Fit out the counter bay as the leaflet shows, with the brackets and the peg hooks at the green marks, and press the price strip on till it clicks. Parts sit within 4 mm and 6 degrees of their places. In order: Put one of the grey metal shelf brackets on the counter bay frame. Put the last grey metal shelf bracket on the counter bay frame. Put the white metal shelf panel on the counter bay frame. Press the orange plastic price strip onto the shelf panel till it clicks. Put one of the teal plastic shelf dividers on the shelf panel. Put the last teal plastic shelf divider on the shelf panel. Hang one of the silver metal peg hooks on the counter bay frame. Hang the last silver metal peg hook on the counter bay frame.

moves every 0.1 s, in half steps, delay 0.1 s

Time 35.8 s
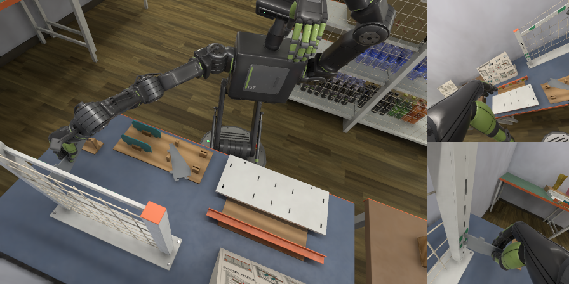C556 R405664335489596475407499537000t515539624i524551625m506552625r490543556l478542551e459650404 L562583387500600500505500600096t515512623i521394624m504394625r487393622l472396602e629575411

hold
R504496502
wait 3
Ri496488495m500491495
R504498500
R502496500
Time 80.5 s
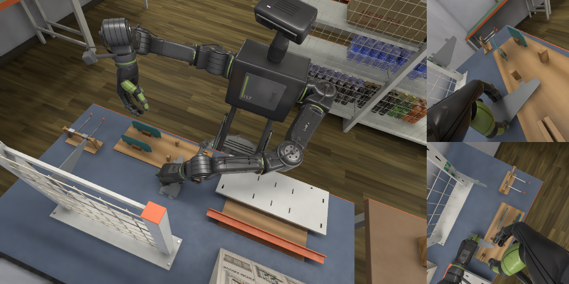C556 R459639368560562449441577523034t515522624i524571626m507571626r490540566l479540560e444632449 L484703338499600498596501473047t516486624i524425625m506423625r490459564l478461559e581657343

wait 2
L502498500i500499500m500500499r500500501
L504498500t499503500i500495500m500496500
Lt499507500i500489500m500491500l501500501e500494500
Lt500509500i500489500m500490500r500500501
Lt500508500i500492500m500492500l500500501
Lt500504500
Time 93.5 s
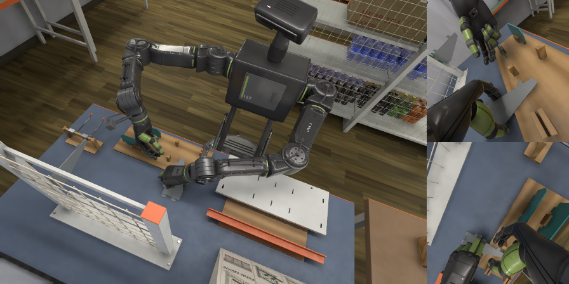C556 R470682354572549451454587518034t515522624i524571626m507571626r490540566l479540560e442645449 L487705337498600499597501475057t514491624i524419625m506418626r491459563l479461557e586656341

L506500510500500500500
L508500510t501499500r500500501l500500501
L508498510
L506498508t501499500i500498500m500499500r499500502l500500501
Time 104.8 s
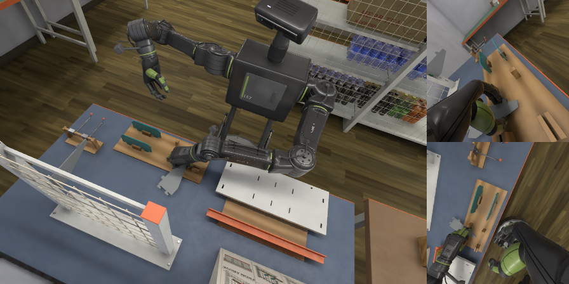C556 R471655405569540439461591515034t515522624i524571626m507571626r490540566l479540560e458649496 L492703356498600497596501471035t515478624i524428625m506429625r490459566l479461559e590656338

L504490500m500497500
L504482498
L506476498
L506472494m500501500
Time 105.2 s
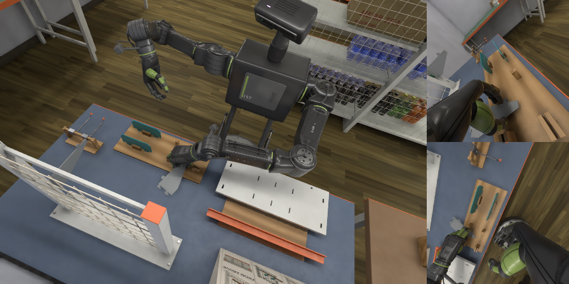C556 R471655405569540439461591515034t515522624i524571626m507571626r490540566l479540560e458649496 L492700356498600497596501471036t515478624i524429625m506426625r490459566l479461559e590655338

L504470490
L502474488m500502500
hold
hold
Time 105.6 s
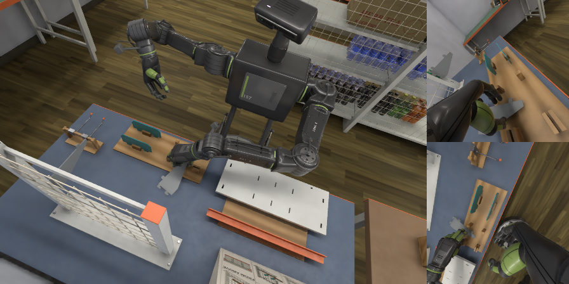C556 R471655405569540439461591515034t515522624i524571626m507571626r490540566l479540560e458649496 L492695354499600497596501471035t515478624i524429625m506428625r490459566l479461559e591652338

hold
hold
L496498490500494500500t500495500i500504500m500504500
L490498478500488498500t500488500i500511500m500511500
L485498466500480498500i500511500m500511500
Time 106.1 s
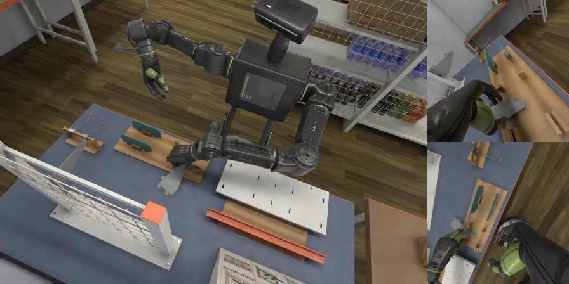C556 R471655405569540439461591515034t515522624i524571626m507571626r490540566l479540560e458649496 L492695352499600497596500474030t515476624i524431625m506431625r490459566l479461559e590652338

L479498456500474498500t501497499i500501500m500501500
L477498446500470496500t501493498i499503499m500503499r500500498l500500498e472484514
L479500438498468496500t500499500i500501500m500501500r500501500l500501500e474482514
Re500502500 L477498440498468496500t500495499i500504499m500505499r500500499l500500499e470486520
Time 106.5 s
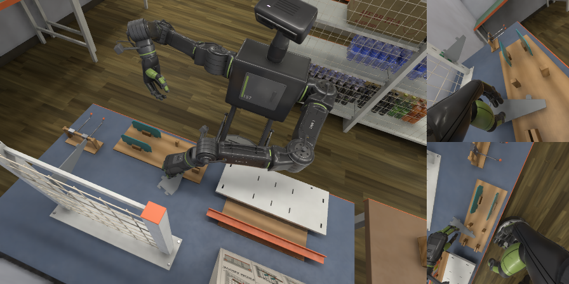C556 R471655405569540439461591515034t515522624i524571626m507571626r490540566l479540560e458649496 L487695342503600498600497493013t516466623i523438625m506438625r490459565l479461558e586650340

L477498444500468496500t500493498i500505499m500505499r500500497l500499498e464492523
L477500448500470498500t500500501i500501501m500501501r500500501l500500501e462492525
L483510454500474498500t500501500i500499500m500499500r500500501l500500501
L488516470498482498500t500506502i500497501m500498501r500500502l500500502
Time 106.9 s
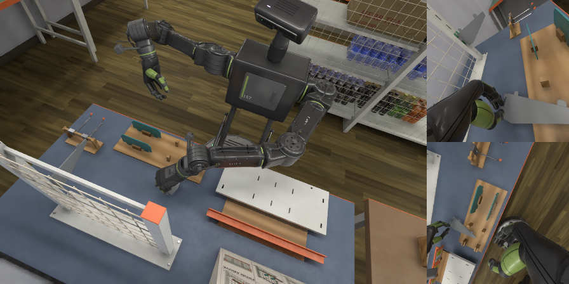C556 R471655405569540439461591515034t515522624i524571626m507571626r490540566l479540560e458649496 L482696329506600499598494516006t515463623i524441625m506442625r490460565l479461558e579648344

L496524484498492500500t500502501i500499500
L502516494i500500501
hold
L502498502
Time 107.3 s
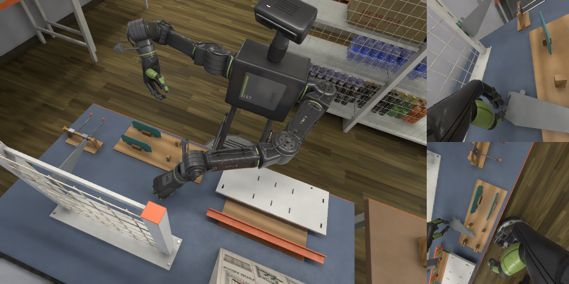C556 R471655405569540439461591515034t515522624i524571626m507571626r490540566l479540560e458649496 L481700326506600499597494522011t515466624i524440626m506440625r490460566l478461559e575649347

hold
hold
L500500500
L496504498
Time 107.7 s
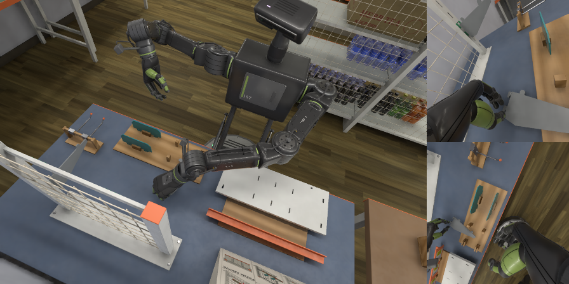C556 R471655405569540439461591515034t515522624i524571626m507571626r490540566l479540560e458649496 L480700326506600499597494522010t515466625i524440626m506440625r490460566l478461559e575649347

L494506498
L496508498
L496508500
L498508500
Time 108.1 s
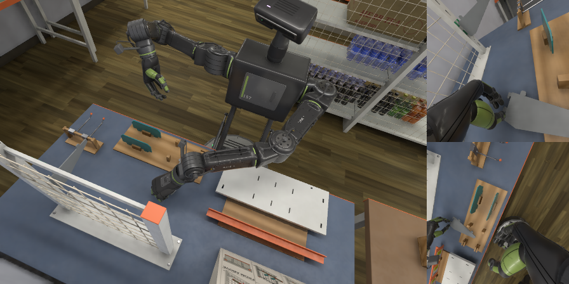C556 R471655405569540439461591515034t515522624i524571626m507571626r490540566l479540560e458649496 L479703325506600499597494522010t515466625i524440626m506440625r490460566l478461559e573651349

L502506500
L502504500
L502504502
hold
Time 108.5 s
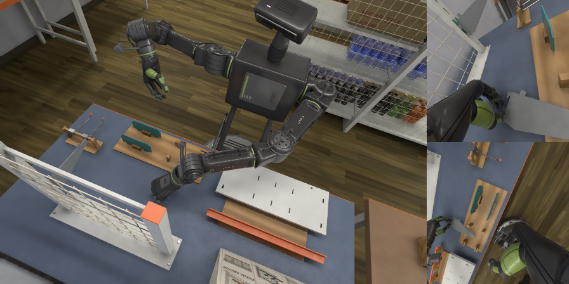C556 R471655405569540439461591515034t515522624i524571626m507571626r490540566l479540560e458649496 L478704325506600499597494522010t515466625i524440626m506440625r490460566l478461559e573652349

L502502502
L502498500
hold
Lt500501500
hold
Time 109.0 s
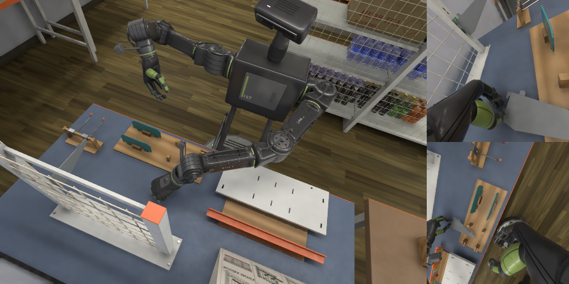C556 R471655405569540439461591515034t515522624i524571626m507571626r490540566l479540560e458649496 L478704325506600499597494522011t515466624i524440626m506440625r490460566l478461559e572652349

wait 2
L504498500500498498500
L504500502502498492500
L502500502502500490500
L502500504502500490500
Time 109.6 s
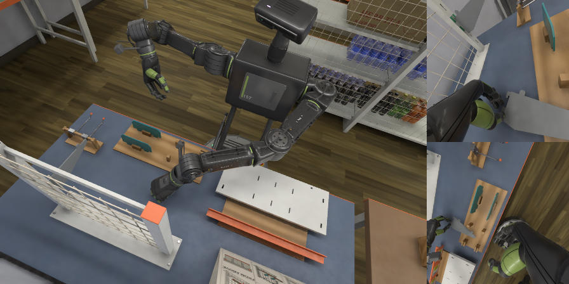C556 R471655405569540439461591515034t515522624i524571626m507571626r490540566l479540560e458649496 L479704325510599500597490523010t515466624i524440626m506440625r490460566l478461559e571651351

L506500506502500492500
L508500508
L510500508t501501500
L510500508
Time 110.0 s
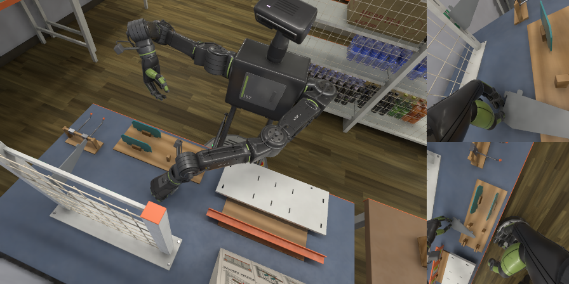C556 R471655405569540439461591515034t515522624i524571626m507571626r490540566l479540560e458649496 L480704327514599501596486522010t514465624i524440626m506440625r490460566l478461559e569651353

L510502510
L510502512t502501501
L510502512
L508502512t502502501
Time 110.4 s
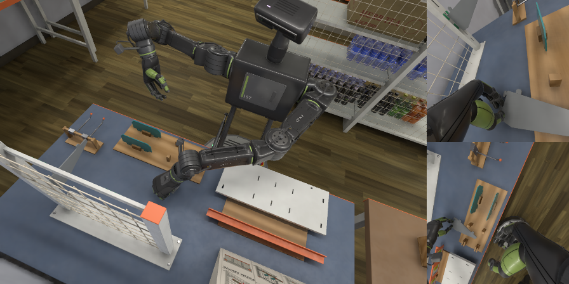C556 R471655405569540439461591515034t515522624i524571626m507571626r490540566l479540560e458649496 L481704329514599501596486523010t514465624i524440626m506440626r490460566l478461559e571651350

L508502510
L510502510m500501500
L510500510t502503501
L510498510
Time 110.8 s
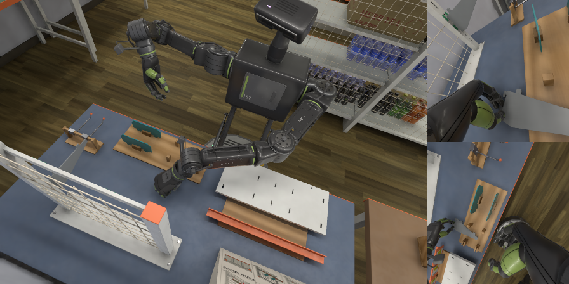C556 R471655405569540439461591515034t515522624i524571626m507571626r490540566l479540560e458649496 L482704331515599501596486522010t515465624i524440626m506440626r490460566l478461559e574651348

L510498510t502503501
L508498512
L508496512500498500500
L508496512t501501500
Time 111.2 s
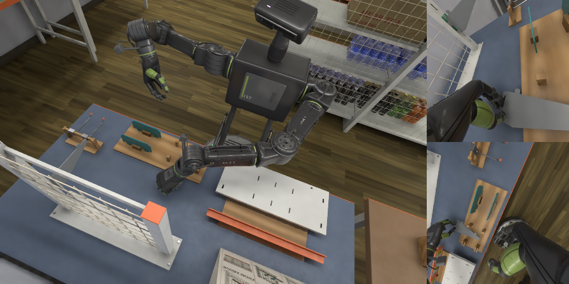C556 R471655405569540439461591515034t515522624i524571626m507571626r490540566l479540560e458649496 L484704333515599501596485523012t516467625i524440626m506441626r490460566l478461559e576650347

L508498510500498500500
L508498512500496500500t499499500
L508496512
L508496510500498500500t499498500
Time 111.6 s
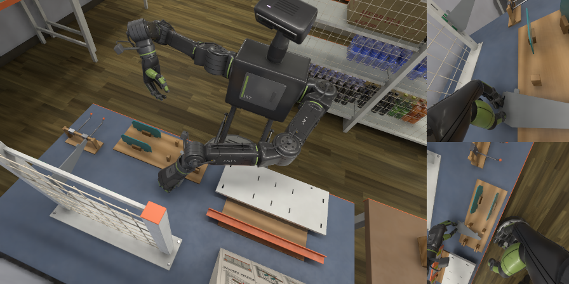C556 R471655405569540439461591515034t515522624i524571626m507571626r490540566l479540560e458649496 L485703336515599501596485525012t516467625i523440626m506441626r490460566l478461559e577650345

L508498510500498500500t499499499i500501499
L508498510500498500500t499499499
L506498510500496500500m500499500
L506498510
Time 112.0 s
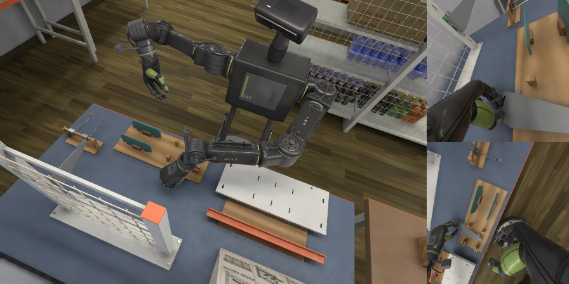C556 R471655405569540439461591515034t515522624i524571626m507571626r490540566l479540560e458649496 L486703337515599501595486527010t515466624i523441625m506441625r490460566l478461559e578650344

L506498510
L506498508e498494500
Le500492500
Re502502504
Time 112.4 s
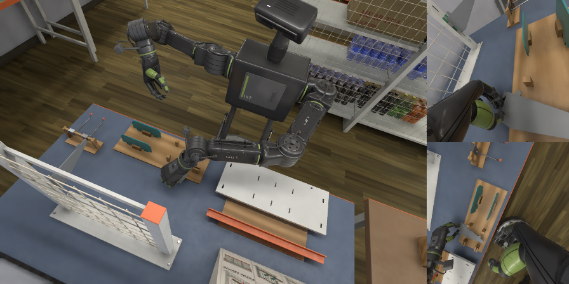C556 R471655405569540439461591515034t515522624i524571626m507571626r490540566l479540560e458650495 L486703339515599501595486528010t515466624i523441625m506441625r490460566l478461559e579648344

Li501500501
hold
Lm500498501
hold
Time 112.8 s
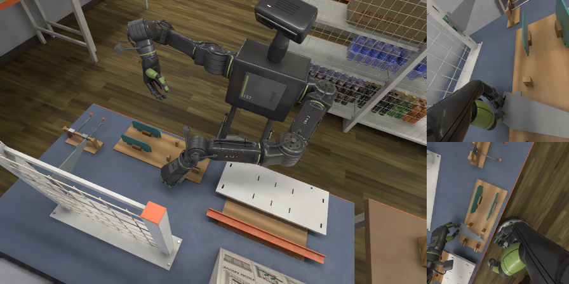C556 R471655405569540439461591515034t515522624i524571626m507571626r490540566l479540560e458649496 L486703339515599501595486528010t515465624i524441626m506441625r490460566l478461559e579647344

Li499500500
L504500504
L506500508
L508500510i500500499
L508498510
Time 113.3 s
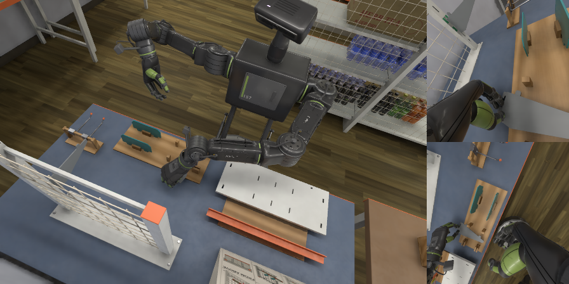C556 R471655405569540439461591515034t515522624i524571626m507571626r490540566l479540560e458649496 L487703340515599501595486528010t515465624i523440626m506440625r490460566l478461559e580647343

L508498512
L508500512m500498501
L508502512
L506502512m500498502
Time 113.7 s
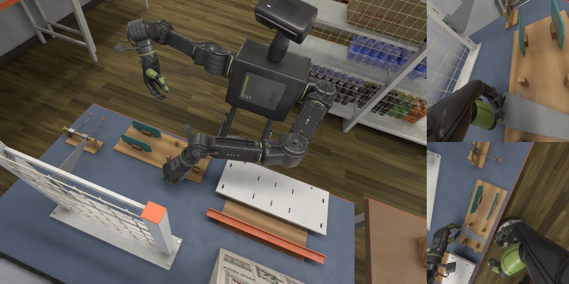C556 R471655405569540439461591515034t515522624i524571626m507571626r490540566l479540560e458649496 L488702342514599501595486528010t515465624i524440625m506441625r490460566l478461559e581647343

L506502514
L506502514i500501500
L508502512i500502500m501497502
L508502512m501496502
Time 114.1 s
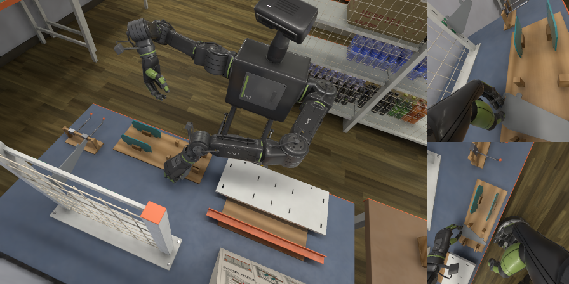C556 R471655405569540439461591515034t515522624i524571626m507571626r490540566l479540560e458649496 L489702345514599501595486528010t515465624i524440625m506442625r490460566l478461559e581646342

L508502512
L508502512
L508504512m500496502
L506504512
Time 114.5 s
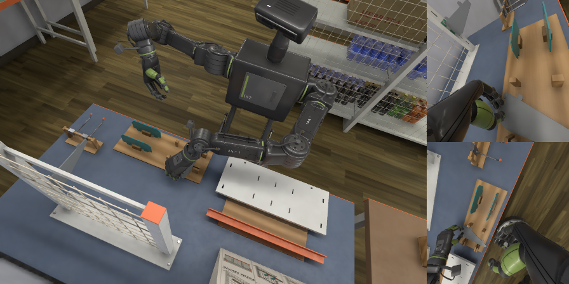C556 R471655405569540439461591515034t515522624i524571626m507571626r490540566l479540560e458649496 L490702346514599501595486528010t515465624i524440625m507441625r490460566l478461559e582646342

L506504514
L508504514m500495502
L508502514
L506502512m500495503
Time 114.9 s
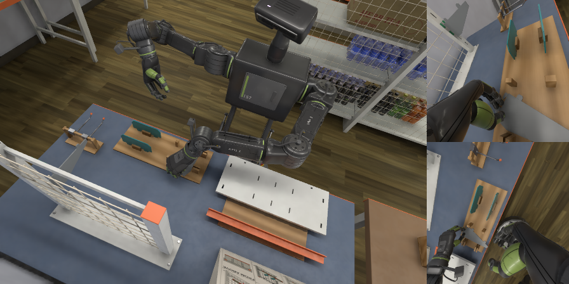C556 R471655405569540439461591515034t515522624i524571626m507571626r490540566l479540560e458649496 L490702349514599501595486528010t515465624i524440625m506441625r490460566l478461559e582646342

L506502512i500502500
Lm501495503
hold
Li500503499m501495502
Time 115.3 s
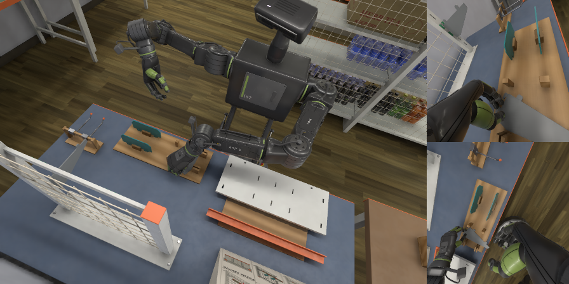C556 R471655405569540439461591515034t515522624i524571626m507571626r490540566l479540560e458649496 L491702351514599501595486528010t515465624i524440626m506441625r490460566l478461559e583646342

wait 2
L506504504496500502500
L506502506492500506500e508512496
L508502508490500506500i499504499m500495502
L506502508490500506500e506518498
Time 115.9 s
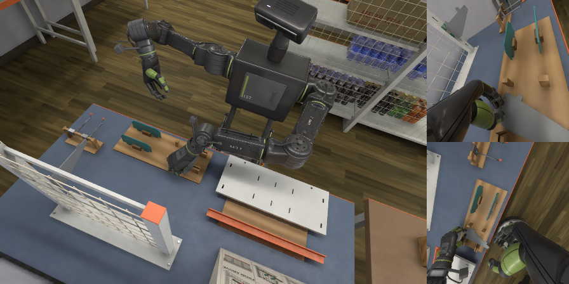C556 R471655405569540439461591515034t515522624i524571626m507571626r490540566l479540560e458650496 L491702351512599498595489528010t515465624i524440626m507440626r490460566l478461559e584647341

L504502506492502504500
hold
L504502502500500500500i500503498
Lm500498501
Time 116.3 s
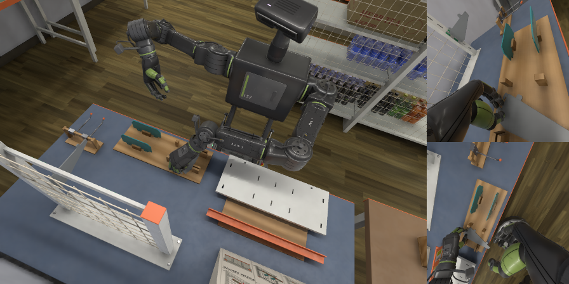C556 R471655405569540439461591515034t515522624i524571626m507571626r490540566l479540560e458649496 L492702352509599492596494529011t515465624i524441626m506439626r490460566l478461559e585648340

hold
hold
L504500504m500498501
L506500508i499503500m500499501
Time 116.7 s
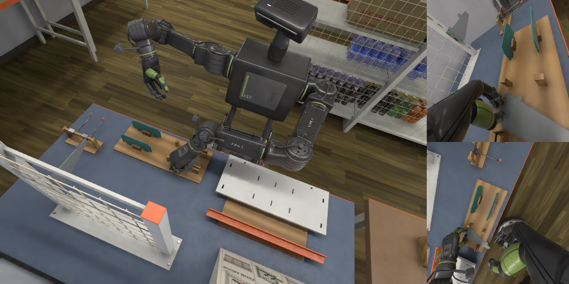C556 R471655405569540439461591515034t515522624i524571626m507571626r490540566l479540560e458649496 L492702352509599492596494529011t515465624i524441625m506439626r490460566l478461559e585649340

L508500514
L510500518
L510500518m500499500
L510500518i500501499
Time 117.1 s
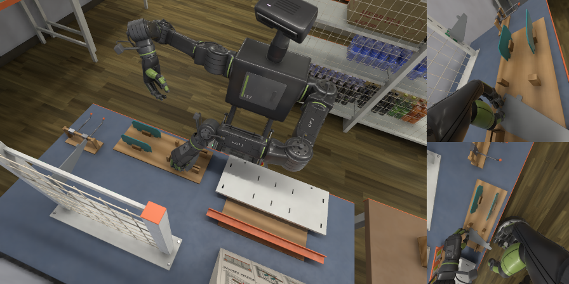C556 R471655405569540439461591515034t515522624i524571626m507571626r490540566l479540560e458649496 L493702355509599492596494529010t515465624i523442625m506440626r490460566l478461559e585649340

L512500520m500499500
L512500522
L510500522i500501500
L510500520
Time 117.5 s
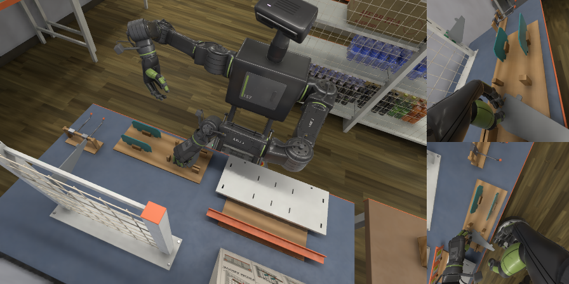C556 R471655405569540439461591515034t515522624i524571626m507571626r490540566l479540560e458649496 L495702359509599492596494529010t515465624i523441625m506440625r490460566l478461559e585649340

L510500518m500500501
L510500516
L508500514
L506502510i501501500
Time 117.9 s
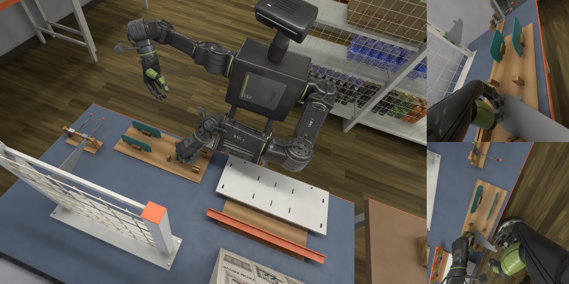C556 R471655405569540439461591515034t515522624i524571626m507571626r490540566l479540560e458649496 L497702363509599492596494529009t515465624i523441625m506441625r490460566l478461559e585649340

L504502506
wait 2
Li500500499m501498500
R504500500
R512512500498500496500 Li499500500
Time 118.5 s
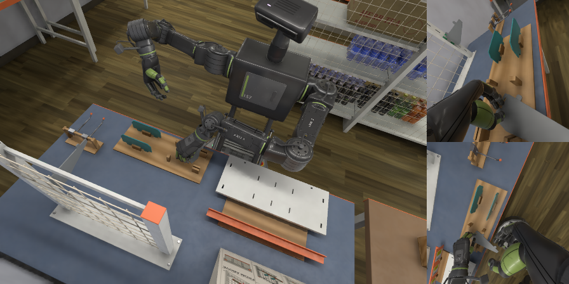C556 R471655405569540439461591515034t515522624i524571626m507571626r490540566l479540560e458649496 L497702364509599492596494529010t515465624i524441625m507441625r490460566l478461559e585649340

R520526502496502492500 Lm500498501
R530546502494502486500e529520536 Lt501501501
R538562503492504482500e537522539
R546574503490504478500e545518543
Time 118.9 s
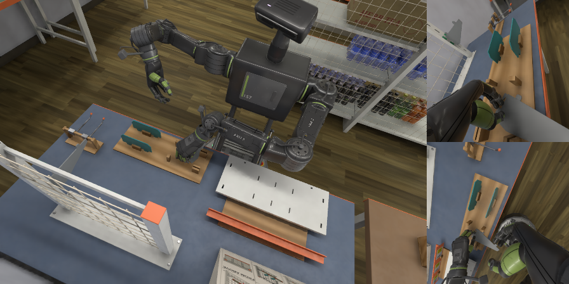C556 R475661405570534437467593513034t515522624i524571626m507571626r490540566l479540560e462651501 L497702364509599492596493529010t514465624i523441625m507440625r490460566l478461559e585649340

R550584501490504476500e547514545
R552588499490504476500e541514535
R550590499490504476500e536512529
R548590499490506476500e528510518 Lt501502500
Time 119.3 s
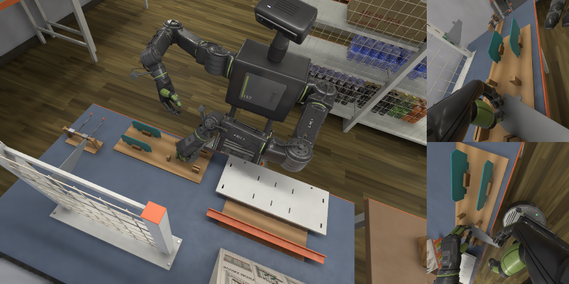C556 R487680405573513433487599505034t515522624i524571626m507571626r490540566l479540560e473655511 L497702364509599492596493529010t515465625i523440625m507440625r490460566l478461559e585649340

R544592499492504480500e516514510 Lm499499501
R536592493496502488500
R530588484498502494500 Lt501501500i501501500
R536560469e449486457
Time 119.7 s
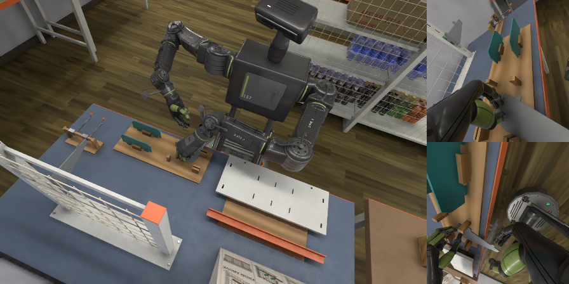C556 R496700403572500431500600500034t515522624i524571626m507571626r490540566l479540560e472657510 L497702364509599492596494529012t515467625i523440625m506440625r490460566l478461559e585649340

R547526453502500502500e427466437 Lt500499500
R547506455e429460429
R538500467e447466443 Lt499499500m501499501
R524498482
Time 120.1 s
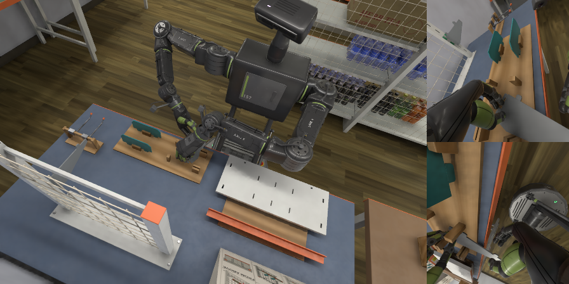C556 R505706395572500431500600500034t515522624i524571626m507571626r490540566l479540560e458650496 L497702364509599492596494529011t516467625i524441626m506441625r490460566l478461559e585649340

hold
Li499500500
hold
Lm500498500
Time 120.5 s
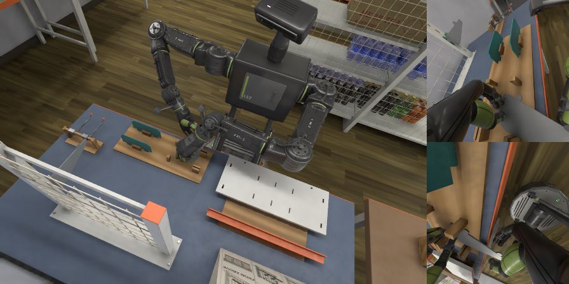C556 R506706394572500431500600500034t515522624i524571626m507571626r490540566l479540560e457650495 L497702364509599492596494529010t515466625i524441626m506441626r490460566l478461559e585649340

L502502502
L504500506
L506500510
L508502514i500500499
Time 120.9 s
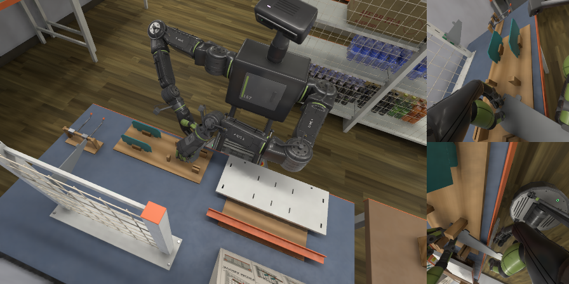C556 R506706394572500431500600500034t515522624i524571626m507571626r490540566l479540560e457650495 L497702365509599492596493529011t515466625i523440626m506439625r490460566l478461559e585649340

L508502518m500501500
L510502518i500501499
L510500518
L510502518
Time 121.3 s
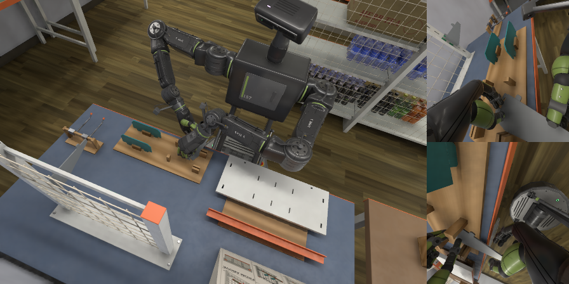C556 R506706394572500431500600500034t515522624i524571626m507571626r490540566l479540560e457650495 L499702369509599492596494529011t514465624i523439625m506440625r490460566l478461559e585649340

L508502518t501501500i500502500
L508502518
L508502516
L508502514
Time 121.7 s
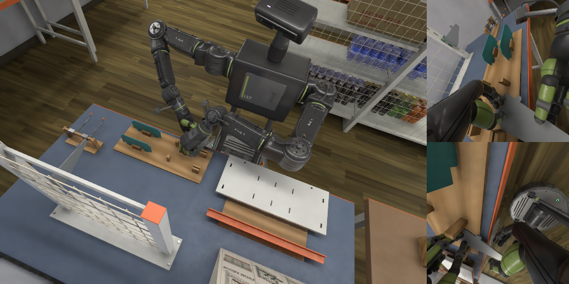C556 R506706394572500431500600500034t515522624i524571626m507571626r490540566l479540560e457650495 L500702373509599492596494529011t515466624i523440625m506441625r490460566l478461559e584650341

L508502512t501500500
L508502510
Li501502500m500500501
Lt501500500
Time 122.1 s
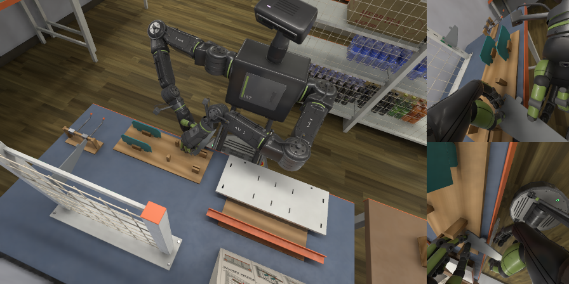C556 R506706394572500431500600500034t515522624i524571626m507571626r490540566l479540560e457650495 L501702375509599492596494529010t515466624i524441625m506441625r490460566l478461559e584650341

hold
Li500501500
R502500498 Lm500498501
R506500496 Lt499500500
R508498494
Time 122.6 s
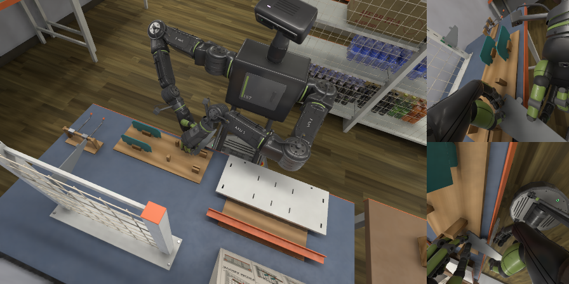C556 R506706393572500431500600500034t515522624i524571626m507571626r490540566l479540560e457650494 L501702375509599492596494529009t516466624i524441625m506442625r490460566l478461559e584650341

R510500494e490494484 L502502500i499500500
R510500494e488488484 Lm500497501
R512500494
R512500492
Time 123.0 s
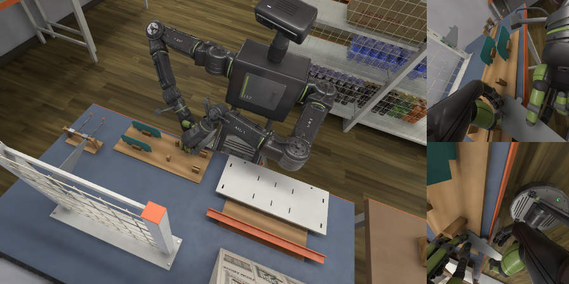C556 R508706392572500431500600500034t515522624i524571626m507571626r490540566l479540560e454648490 L501702375509599492596494529010t515466624i523441626m506441625r490460566l478461559e584649341

R510500492
R508498494
R508498494
R508498494e490494488 Lm500497500
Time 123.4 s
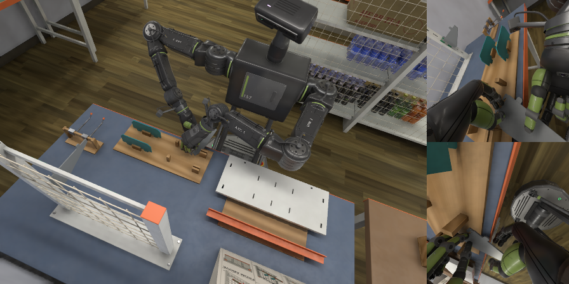C556 R510707391572500431500600500034t515522624i524571626m507571626r490540566l479540560e453648488 L501702375509599492596494529010t515466624i523441626m506441625r490460566l478461559e584649341

R508498496
Li501499500
Lm501498501
Lm501499501
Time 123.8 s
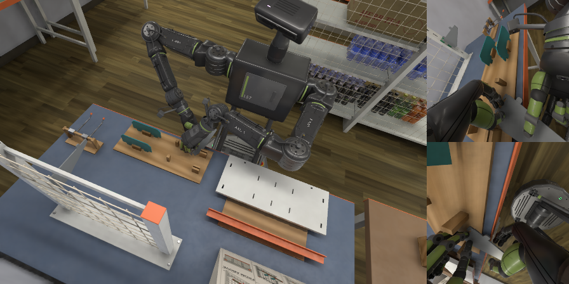C556 R511707390572500431500600500034t515522624i524571626m507571626r490540566l479540560e452647486 L501702375509599492596494529011t515466624i523441625m506439625r490460566l478461559e584650341

Rt500502500i499497500m500497500
Rt500504500i499494500m500494500 Li500499500m500500501
Rt500504500m500494500
Rt499504501i500494500m500494500
Rt499504501i500494500m500494500 Lm500500501
